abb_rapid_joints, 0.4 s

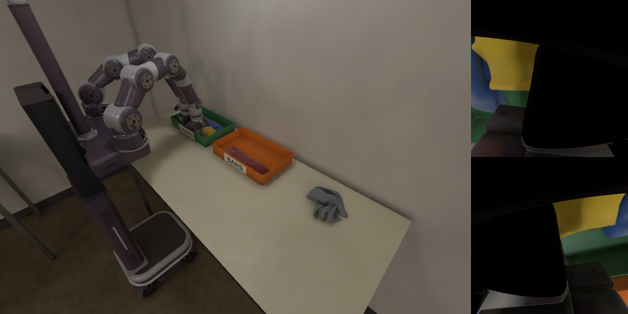R joints -19 45 30 81 -2 22 -68, 465 -57 30, 3 0 -100, 100 -3 3, 12. L joints -19 55 10 93 -2 20 -71, 467 50 29, 3 0 -100, -100 3 -3, 12. Torso joints 801. Base. Camera -135 -1025 760, 53 58 -62, 73 -69 -3
T_ROB_R: MoveAbsJ [-18.6,44.7,29.6,81.4,-2.3,22.5,-67.6], vmax, fine, tool0;
T_ROB_R: g_MoveTo 11.7;
T_ROB_L: MoveAbsJ [-19.2,54.7,10.2,93.3,-1.6,19.8,-71.0], vmax, fine, tool0;
T_ROB_L: g_MoveTo 11.9;
Set_torso [801.0];
Set_base [0.0,0.0,0.0];

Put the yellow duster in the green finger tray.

T_ROB_R: MoveAbsJ [-18.5,41.6,28.8,83.3,-1.2,25.3,-68.8], vmax, fine, tool0;
T_ROB_R: g_MoveTo 18.3;
T_ROB_L: MoveAbsJ [-19.0,51.5,9.5,95.0,-0.5,22.9,-72.1], vmax, fine, tool0;
T_ROB_L: g_MoveTo 14.1;
